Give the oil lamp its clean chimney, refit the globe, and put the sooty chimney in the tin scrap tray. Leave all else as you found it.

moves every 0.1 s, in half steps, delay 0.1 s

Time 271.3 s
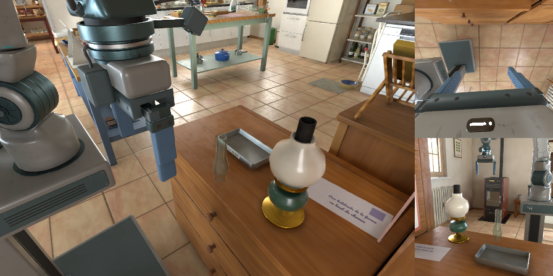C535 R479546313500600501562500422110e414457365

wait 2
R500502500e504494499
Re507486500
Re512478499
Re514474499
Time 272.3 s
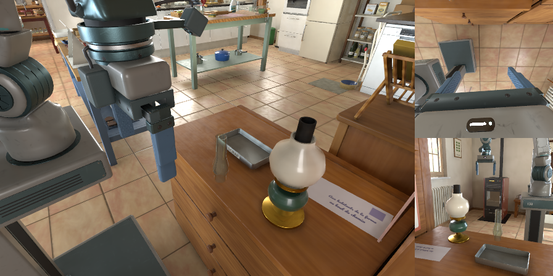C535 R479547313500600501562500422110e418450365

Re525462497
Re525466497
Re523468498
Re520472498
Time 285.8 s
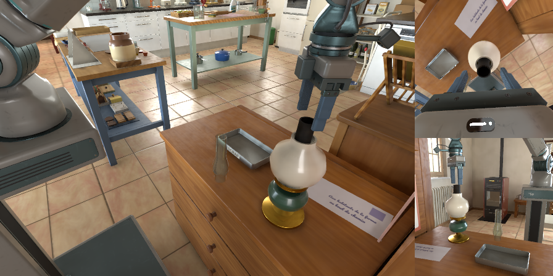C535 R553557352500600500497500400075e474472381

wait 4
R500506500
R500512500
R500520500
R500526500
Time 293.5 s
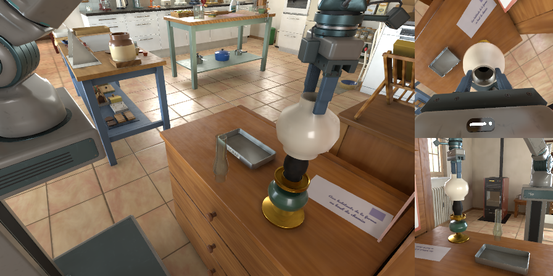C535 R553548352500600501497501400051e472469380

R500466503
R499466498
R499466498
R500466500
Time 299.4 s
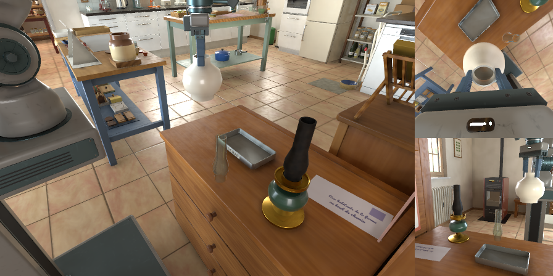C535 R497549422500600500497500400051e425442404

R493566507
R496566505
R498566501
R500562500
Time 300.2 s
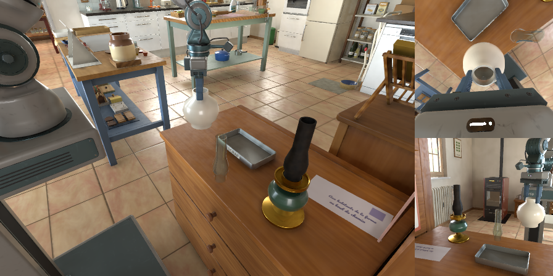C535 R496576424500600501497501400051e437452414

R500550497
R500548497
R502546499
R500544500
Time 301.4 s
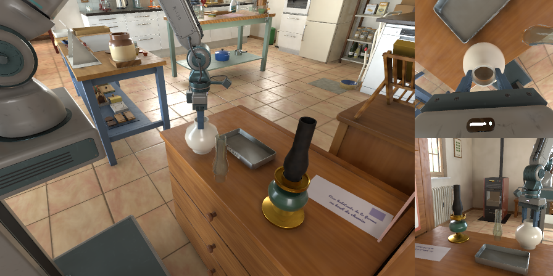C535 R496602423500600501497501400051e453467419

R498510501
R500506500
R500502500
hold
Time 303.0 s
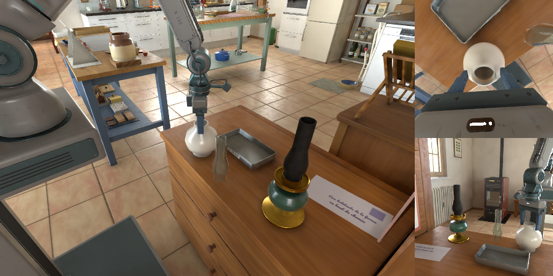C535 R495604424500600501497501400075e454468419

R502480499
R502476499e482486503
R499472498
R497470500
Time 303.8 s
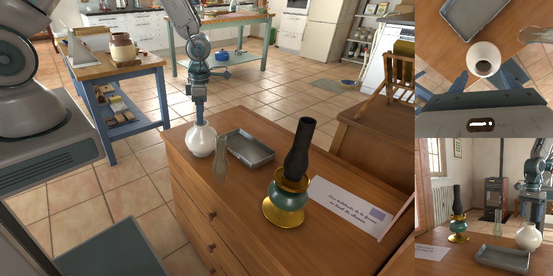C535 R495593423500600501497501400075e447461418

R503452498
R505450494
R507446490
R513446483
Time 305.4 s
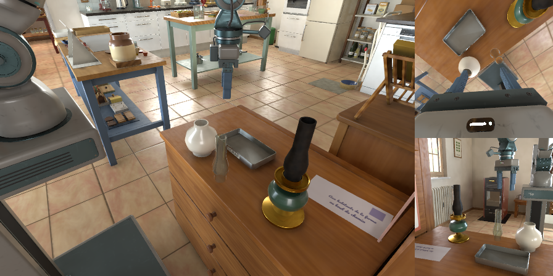C535 R516561399500600501497501400075e445450401

R543476447
R543478447
R545480446
R545480446
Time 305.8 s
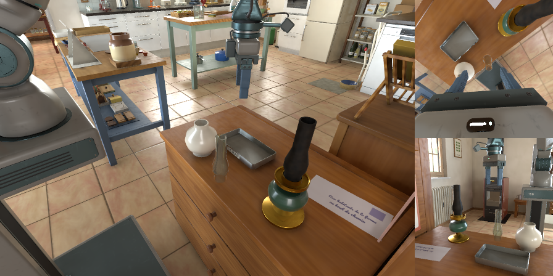C535 R525556388500600501497501400075e450452397

R543482447
R541482448
R541486448
R541490448
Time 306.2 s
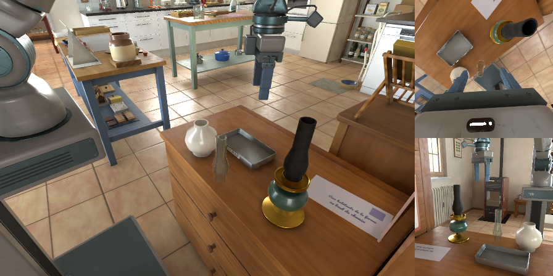C535 R534552377500600501497501400075e456455392

R543494447
R541496448
R541498451
R539498452
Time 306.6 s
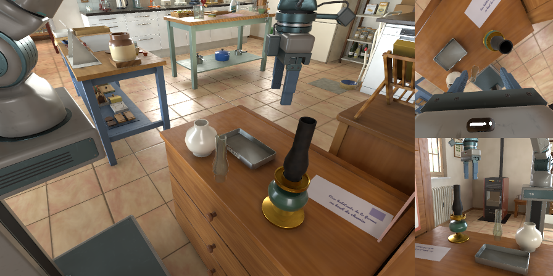C535 R542550366500600501497501400075e463460387

R536502454
R532508455
R526524464
R519536472
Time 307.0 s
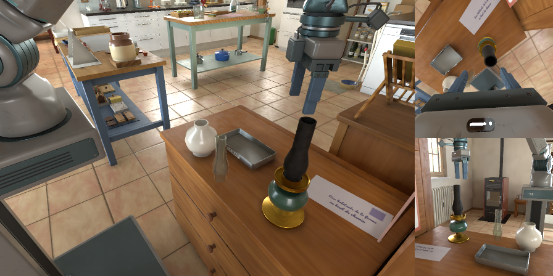C535 R550551356500600501497501400075e470466381

R511544485
R505544494
R500544500e510518507
R500538500
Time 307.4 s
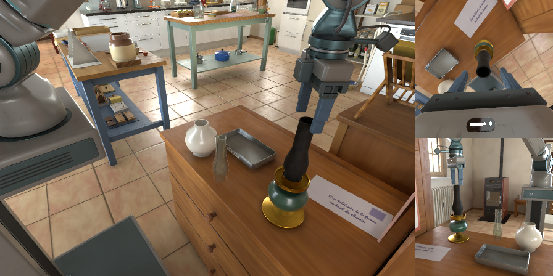C535 R553559352500600501497501400075e474471378

R501534502
R503530500
R500528500
R500524500
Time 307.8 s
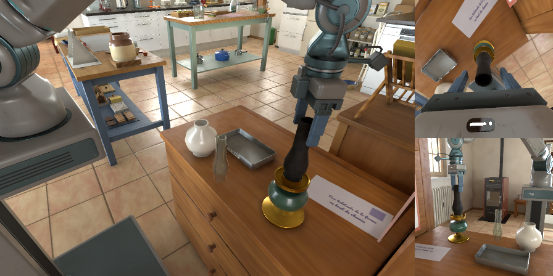C535 R553566352500600501497501400075e476475379

R500520500
R500516500
R498510501
R498506501
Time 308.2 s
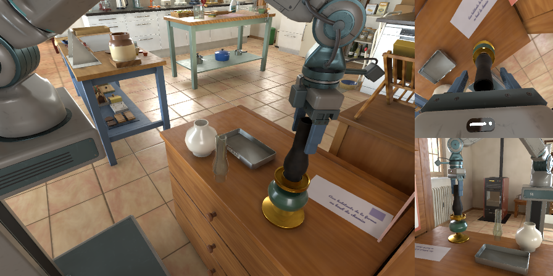C535 R553571352500600501497501400075e477477379

hold
hold
hold
R500500500500500500493
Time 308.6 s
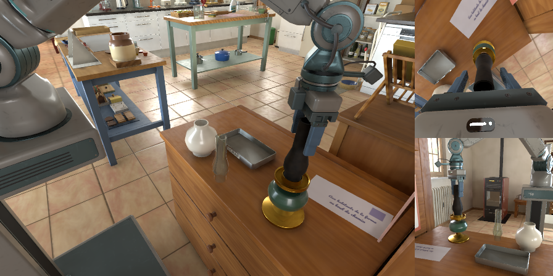C535 R553572352500600501497501400075e477477379

hold
R500500500500500500493
hold
R500498500500500500493
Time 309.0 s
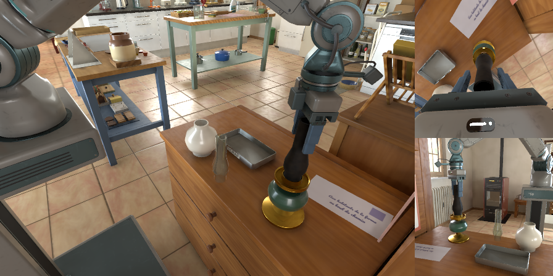C535 R553572352500600501497501400063e477477379

hold
R500500500500500500493
hold
R500500500500500500493
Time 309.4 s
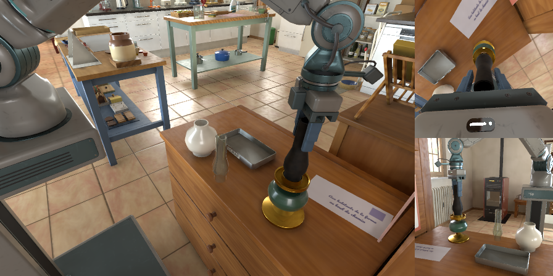C535 R553572352500600501497501400049e477477379

hold
R500500500500500500493
hold
R500500500500500500493
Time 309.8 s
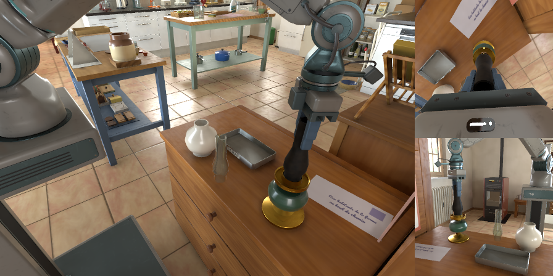C535 R553572352500600501497501400035e477477379

hold
R500500500500500500493
R500500500500500500504
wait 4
R500498500
R500496500
R500490500
R500486500
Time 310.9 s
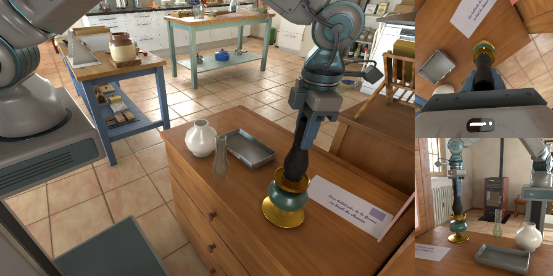C535 R553571352500600501497501400034e477477379

R498482501
R498478501
R500476500
R500474500
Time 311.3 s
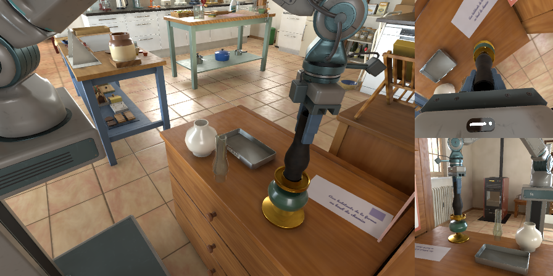C535 R553567352500600501497501400034e476475379

R500474500
R501472502
R500474500
R500474500
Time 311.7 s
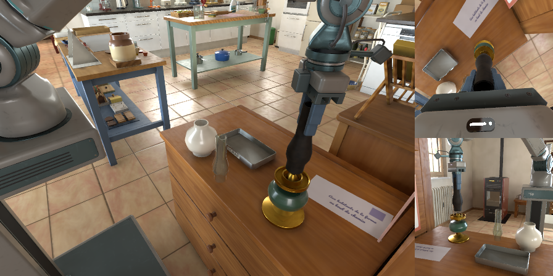C535 R553562353500600501497501400034e475473379

R500476500
R500478500
R500482500
R498484501
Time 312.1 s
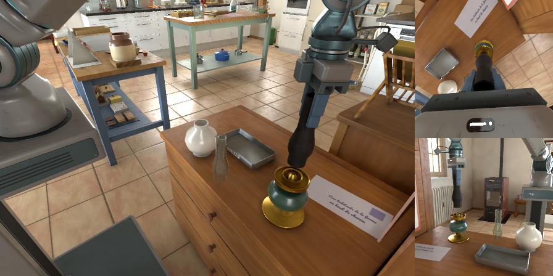C535 R553558352500600500497500400034e474471379

R498488501
R500492500
hold
hold
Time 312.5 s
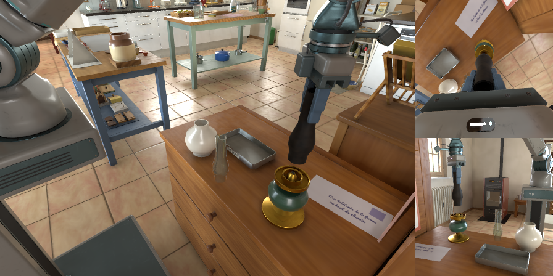C535 R553555353500600501497501400034e473470379

hold
R500498503
R502500506
R504500512
R504500516
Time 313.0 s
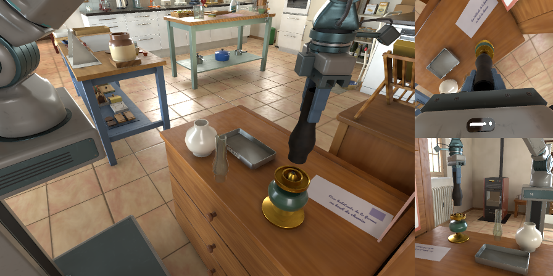C535 R553556353500600501497501400034e473471379

R504498522
R504498526
R508498531
R509498536
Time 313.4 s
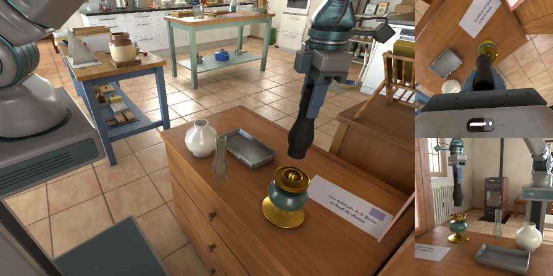C535 R554555358500600501497501400034e473471381

R509498540
R509498543
R511500546
R512500548
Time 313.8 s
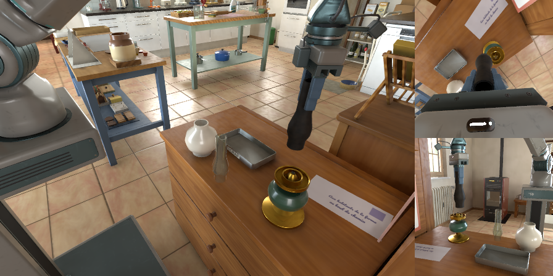C535 R556555366500600500497500400034e474472384

R512498551
R511500553
R513502555
R514508557
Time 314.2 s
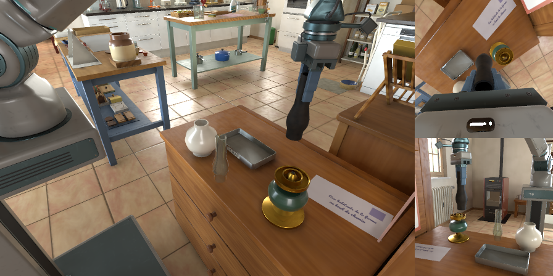C535 R559555377500600500497500400034e474475388

R514518554
R512530551e510530527
R512540543
R510548535
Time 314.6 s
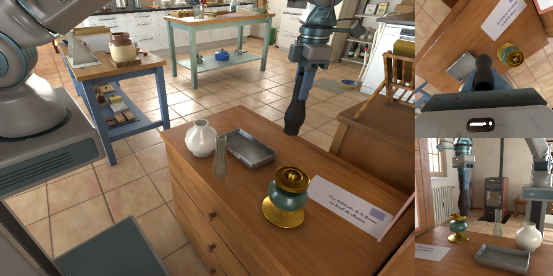C535 R562560388500600501497501400034e476480393

R506556523
R502560513
R500560507
R501560502
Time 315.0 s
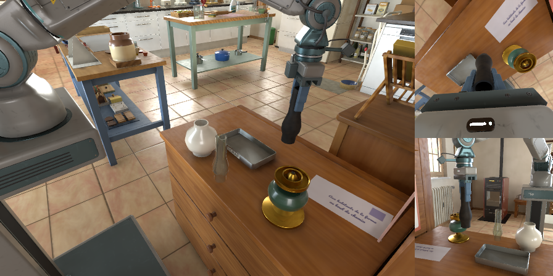C535 R563572392500600501497501400034e479486396

R500558497
R499556498
R498554501
R498552501
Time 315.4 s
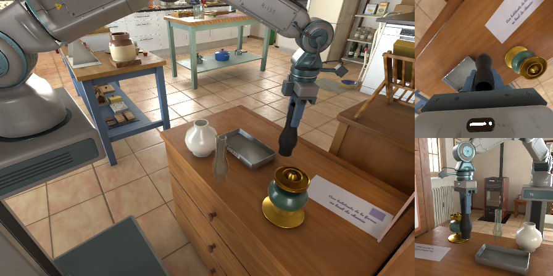C535 R563584392500600501497501400034e481492396

R500548500
R498544501
R498540501
R498538501
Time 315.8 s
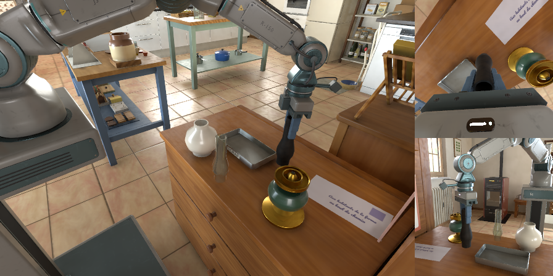C535 R563594393500600501497501400034e483498397

R500532500
R500528500
R500524500
R500520500
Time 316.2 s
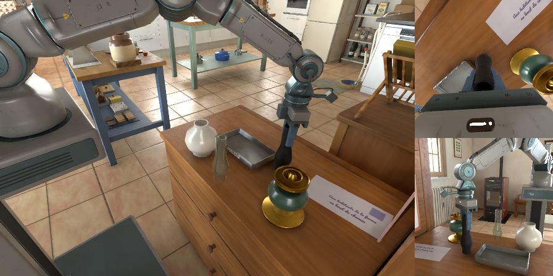C535 R563601393500600501497501400034e484502397

R500514500
R498508501
hold
R500502500
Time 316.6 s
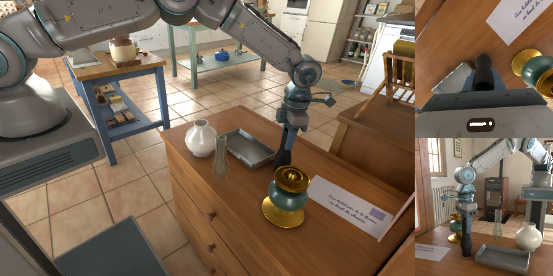C535 R563604393500600500497500400034e485504397

R500502500
hold
R500502500500500500536
hold
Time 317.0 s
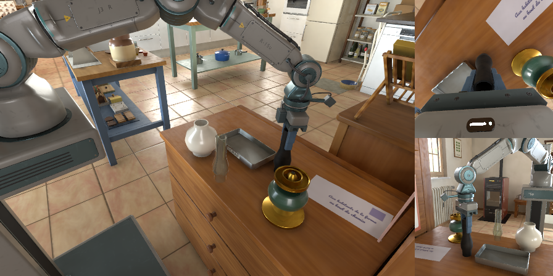C535 R563604393500600500497500400034e485504397

hold
hold
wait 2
R500496500
R500492500
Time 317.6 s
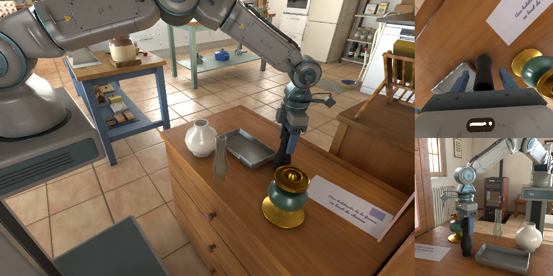C535 R563604393500600501497501400070e485504397

R500486500
R500482500
R502476499
R502470499
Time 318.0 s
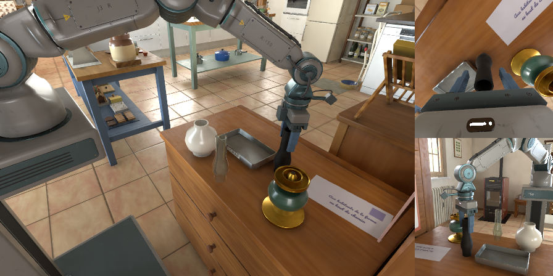C535 R563601393500600501497501400070e485503397

R502464499
R498460501e491478509
R496458501
R496454501
